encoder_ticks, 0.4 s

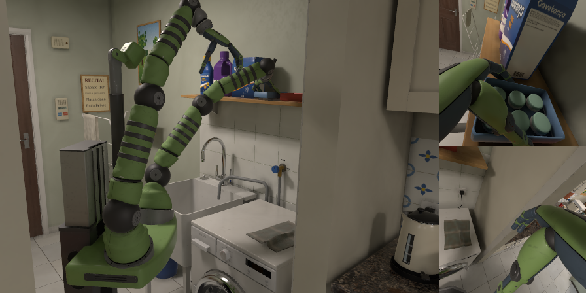R joints -75 31 -24 24 -31 115 32, 360 37 786, 0 0 -100, 100 0 0, 118, tips 15 -28 141, 23 110 144, 6 110 144. L joints 6 24 5 39 98 -98 -51, 600 660 686, 49 58 -65, 78 -63 3, 109, tips 16 19 144, 23 -103 144, 6 -106 144. Torso joints 530. Camera 456 -1260 750, -7 98 -19, 100 7 1
1190,2406,1772,2317,1690,3358,2409,118,15,-28,141,23,110,144,6,110,144,2113,2316,2109,2486,3159,934,1469,109,16,19,144,23,-103,144,6,-106,144,530

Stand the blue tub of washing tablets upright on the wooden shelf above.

1190,2406,1772,2318,1690,3357,2410,118,15,-28,141,23,110,144,6,110,144,2122,2296,2111,2540,3167,945,1502,94,17,0,149,22,-88,145,6,-97,144,530
